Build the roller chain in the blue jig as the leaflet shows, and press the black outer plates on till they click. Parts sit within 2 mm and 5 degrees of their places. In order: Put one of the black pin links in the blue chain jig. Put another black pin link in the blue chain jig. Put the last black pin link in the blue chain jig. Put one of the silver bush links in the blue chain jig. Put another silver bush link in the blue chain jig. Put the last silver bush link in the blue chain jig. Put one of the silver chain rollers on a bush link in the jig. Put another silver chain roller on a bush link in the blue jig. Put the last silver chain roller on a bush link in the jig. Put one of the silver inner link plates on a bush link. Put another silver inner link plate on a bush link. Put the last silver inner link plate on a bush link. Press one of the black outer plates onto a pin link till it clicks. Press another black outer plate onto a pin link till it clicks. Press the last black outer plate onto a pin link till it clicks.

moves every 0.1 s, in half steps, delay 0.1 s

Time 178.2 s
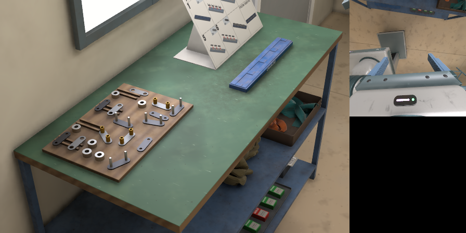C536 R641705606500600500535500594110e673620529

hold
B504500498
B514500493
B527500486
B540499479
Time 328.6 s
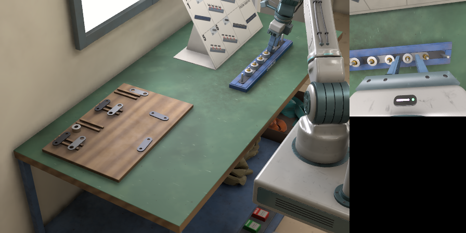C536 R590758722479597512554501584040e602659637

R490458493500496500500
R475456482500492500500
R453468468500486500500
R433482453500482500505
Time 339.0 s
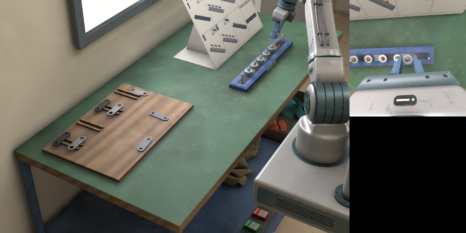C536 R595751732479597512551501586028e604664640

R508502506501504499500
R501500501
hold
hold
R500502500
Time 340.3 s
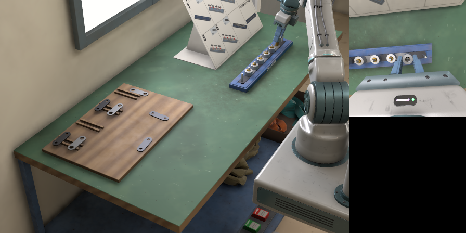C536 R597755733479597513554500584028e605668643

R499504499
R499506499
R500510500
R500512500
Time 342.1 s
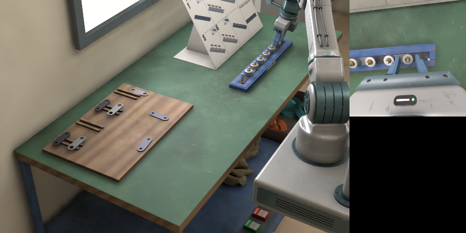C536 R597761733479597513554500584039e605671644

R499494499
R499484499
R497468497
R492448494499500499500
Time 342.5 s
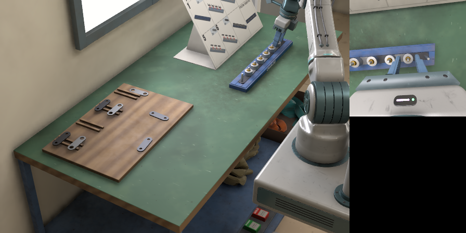C536 R597759733479597513554500584039e605670643

R475444482
R453456468499500499500e465454472
R433478453497500497540
R419492444497500497540
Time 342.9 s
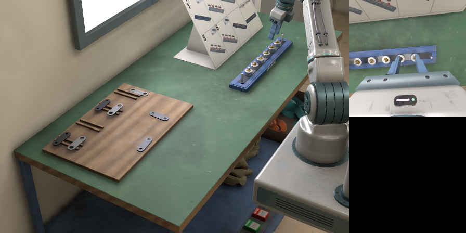C536 R588749726481597512554500584056e599660637

R415498440497500497532
R412498437497500497500
R412498437497498497500
R412500437497498497500
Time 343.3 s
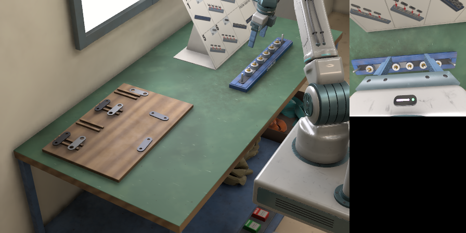C536 R569748713483598510553501585088e589651629

R412500437497500497500
R411500438497500497500
R411498438497500497500
R411500438497500497500
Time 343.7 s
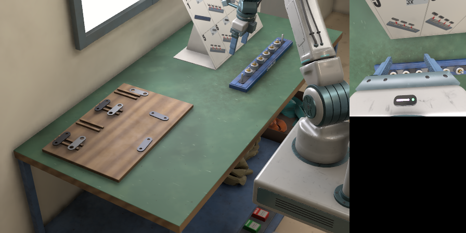C536 R550748700485599508553501585088e579646622

R411498438497500497500
R411500438496498496500
R411500438
R411500438497500497500
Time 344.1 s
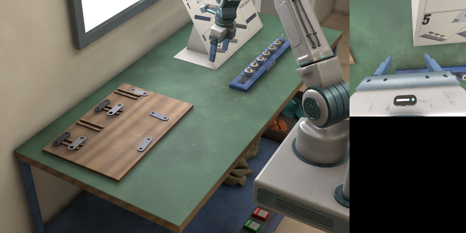C536 R533748688488599506553501585088e572644616

R411498438497500497500
R411500438497500497500
R411500438497500497500
R411500438
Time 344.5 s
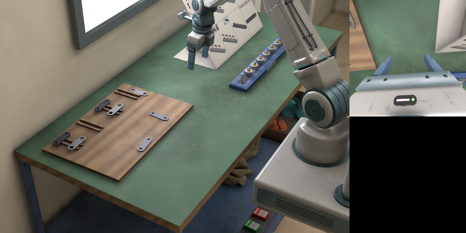C536 R512748673490599504553501585088e560644608

R411500438499498496500
R411500438
R410500437497500497500
R410500437497500497500
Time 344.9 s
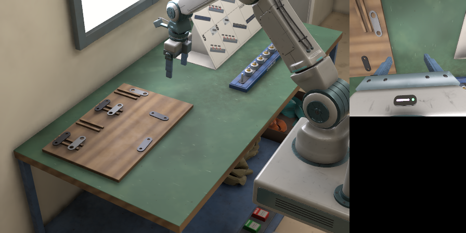C536 R493748659493600503553501585088e550646602

R411500438497500497500
R411500438497500497500
R411500438497498497500
R410500437
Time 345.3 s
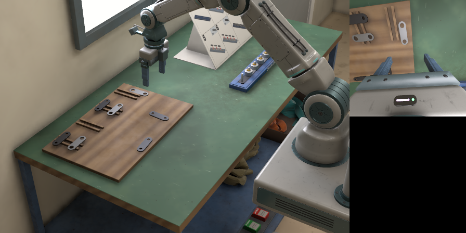C536 R474748646496600501552501585088e540652597

R411504436499500499500
R411510436497500497500
R417520441
R426532449497498497500
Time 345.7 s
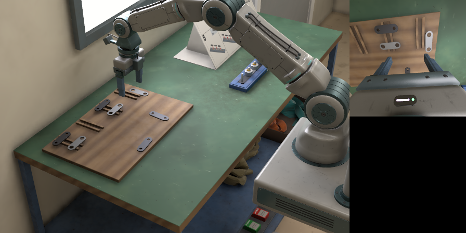C536 R456750633498600499552502585088e529662592

R444534462
R465526475499500499500
R485514490
R496504496500500500500
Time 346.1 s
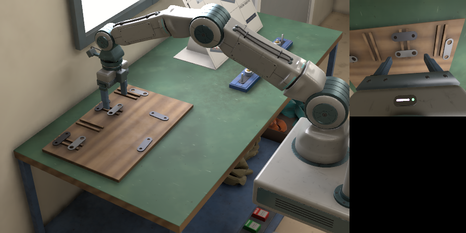C536 R447756627500600498552502585088e523671591

hold
hold
hold
R500508500
R499518499
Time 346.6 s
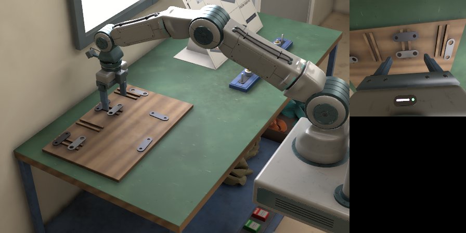C536 R447756627499600498552502585088e523671591

R499528499499498499500
R499528499
R500524500
R500518500
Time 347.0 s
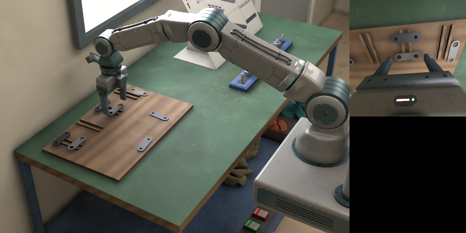C536 R447761627500600498551502586088e522675591

R500512500
R500506500
hold
hold
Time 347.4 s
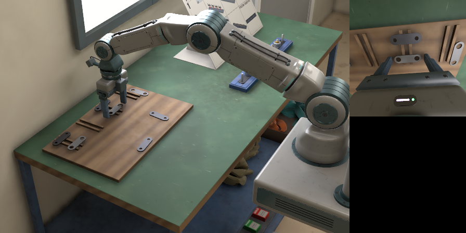C536 R447764626500600498551502586088e521675591

R500500500500500500476
hold
hold
hold
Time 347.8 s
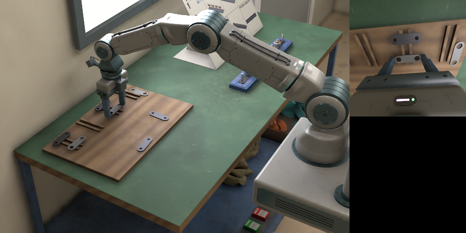C536 R447764626500600498551502586074e521675591

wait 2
R500492500
R501484501
R507468504
R517454509
R538444519
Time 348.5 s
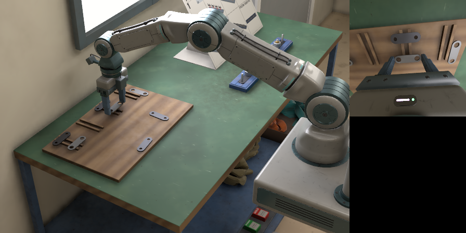C536 R447761627500600498551502586074e522673591

R562446530
R581462539e548430504
R592478545500502500500
R595490548
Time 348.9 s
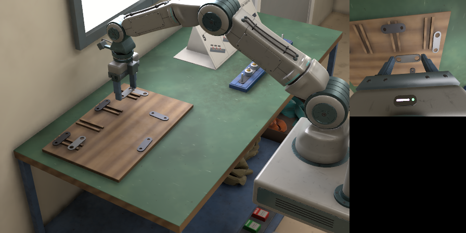C536 R461750633500600498551502586074e533657593

R595496548
R596500546
R596500546
R596498546
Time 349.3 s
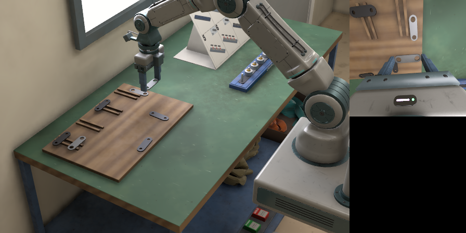C536 R479749642499600498551502586074e541650595

R596498546
R595500545
R595500545
R595498545
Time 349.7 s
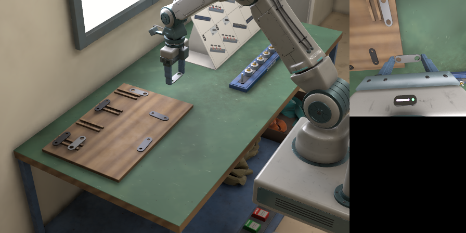C536 R499749652499600498551502586074e551643599

R595498548
R595500548
R595500545
R595500545
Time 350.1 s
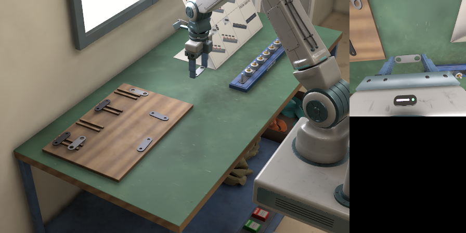C536 R522749663499600498551502586074e563639605

R595498545
R595500545
R595500545
R595502545501500501500
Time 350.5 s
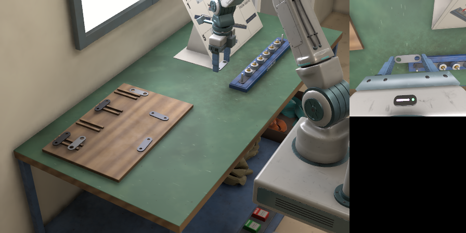C536 R540749672499600499551502586074e570638608

R592506545
R584512542
R570516536
R546514522501500499500
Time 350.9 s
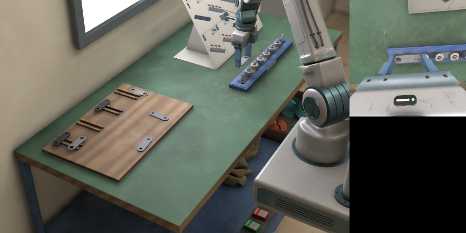C536 R561751683498600499551502586074e579640615

R527510511
hold
hold
R500500500
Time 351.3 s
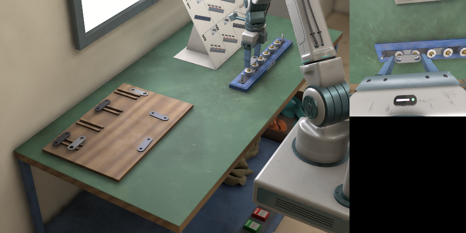C536 R566753685499600500551501586074e581640616

hold
hold
R500504500
R500508497499502501500
R500510497
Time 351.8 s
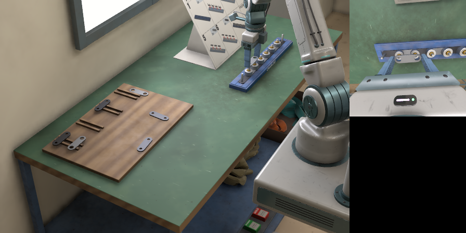C536 R566753685499600500551501586074e580641617

R500512497
R499512499
R500510500
R500508500
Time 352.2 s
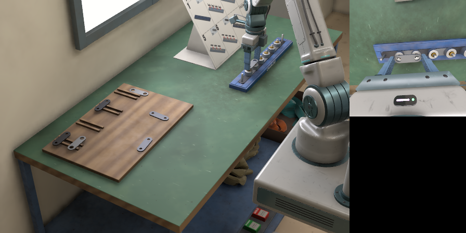C536 R566756684498600499552502585074e580642618

R500506500
R500504500
R500504500
R500506500
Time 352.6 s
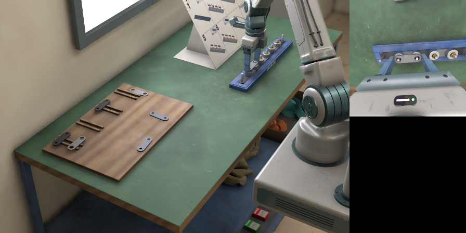C536 R566757684498600499552502585074e580642618

R499506501
R500504500
hold
hold
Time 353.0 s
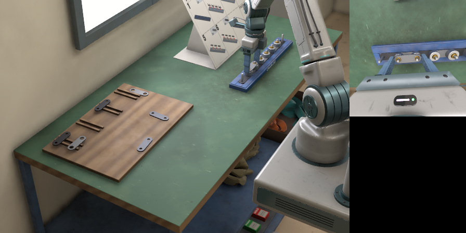C536 R566758684498600499552501585074e580643619

hold
R500500500500500500514
R500500500500500500512
hold
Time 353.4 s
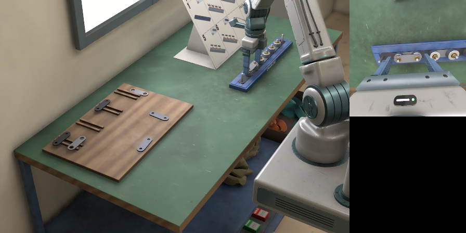C536 R566758684498600499552501585088e580643619

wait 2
R500492500
R497482500
R492464494501500501500
R482456487
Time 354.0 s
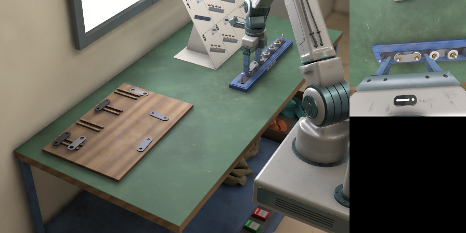C536 R566756684498600499552501585086e580641617

R460462472501500501500
R439476459501500501505
R421490446
R412496440500500503500
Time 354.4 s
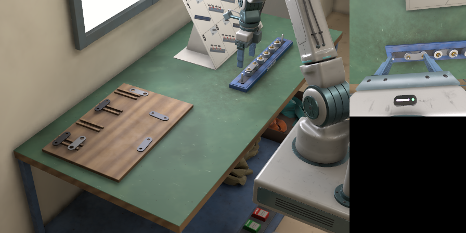C536 R556749677497600501552501585091e577636609

R408500436500500503497
R408500436501500504500
R407500437
R407500437501500501500
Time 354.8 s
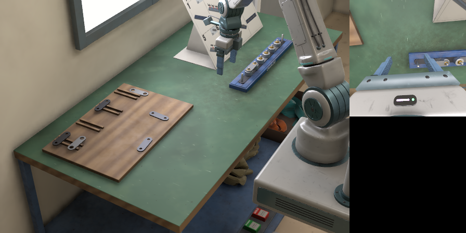C536 R539749665495600501552501585088e572635604

R407500437501500501500
R408500436501500504500
R408500436
R408500436501500501500e458506465
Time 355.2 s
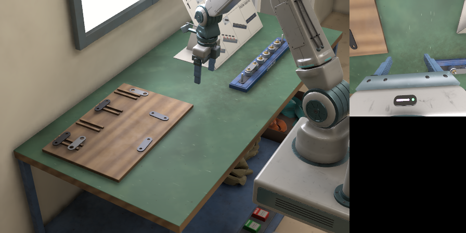C536 R519749652494600502552501585088e565634597

R407500437501500501500e456508465
R405500435501500504500
R407500437
R408500436
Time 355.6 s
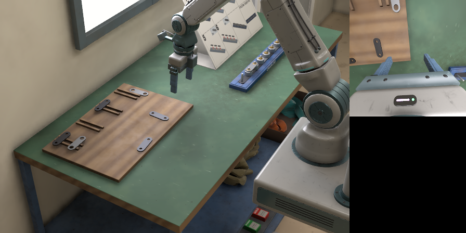C536 R499749638492600503552501585088e556636590

R408500436503500503500
R407500437
R407500437501500504500
R407500437
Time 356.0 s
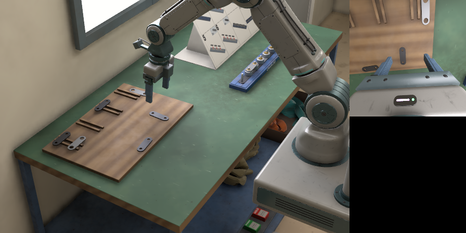C536 R477749622491599504552501585088e544641582

R408500436501498504500
R408498436
R407500434503500503500
R405500435
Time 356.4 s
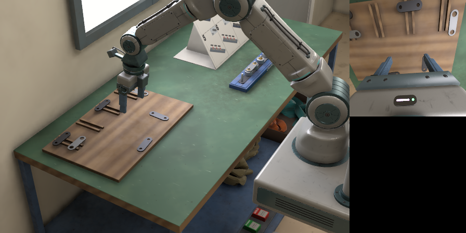C536 R458749608489599505552502585088e534648576

R405500435501500504500
R407500437
R408506436
R411514436503500503500
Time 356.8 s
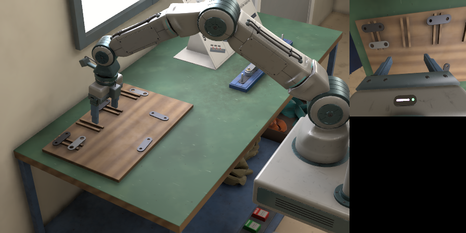C536 R438749595487599506552502585088e523661569

R419526441
R432532452501498504500
R454528469
R476518484
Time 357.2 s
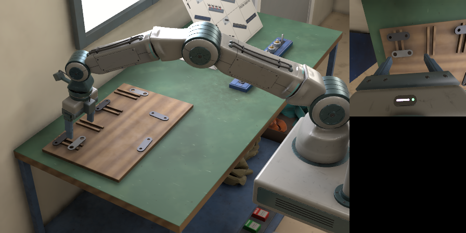C536 R423754584486599507552501585088e516674566

hold
hold
hold
R501508501
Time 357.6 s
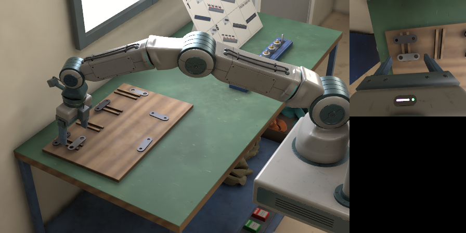C536 R420756582485599507552502585088e514678565

R503518500
R503526500
R503526500
R503522500
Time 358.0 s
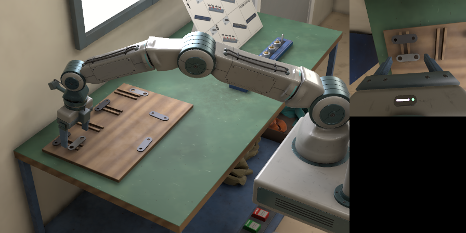C536 R421759582485599507552502585088e513679565

R501516499
R500510500
R500508500
hold
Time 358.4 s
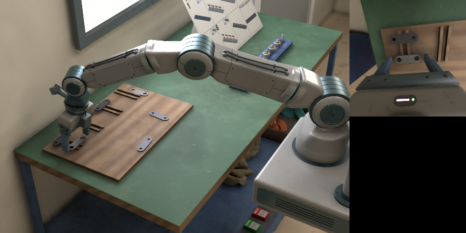C536 R421763582485599507552502585088e513680565

hold
R500498500500500500476
hold
hold
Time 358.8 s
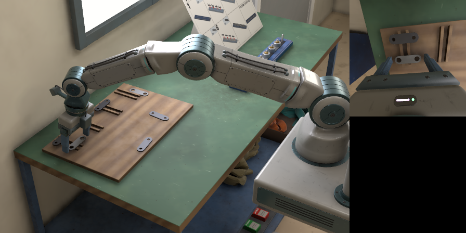C536 R421763582485599507552502585074e513680565

hold
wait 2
R500494500
R501484501
R507468504
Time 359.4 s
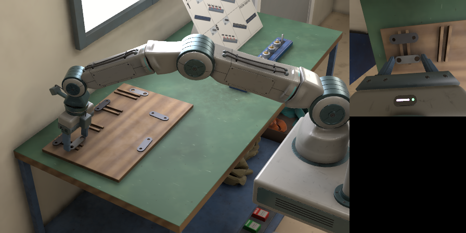C536 R421763582485599507552502585074e513680565

R518454513
R536444529
R557446545
R574460560
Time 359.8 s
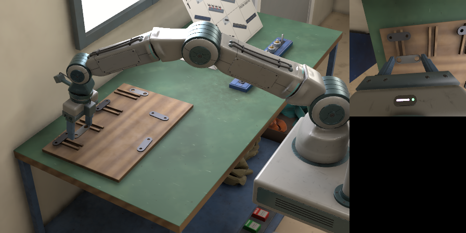C536 R428752587485599507552502586074e519667567

R586476567
R590490572500502500500
R589496570
R589500570
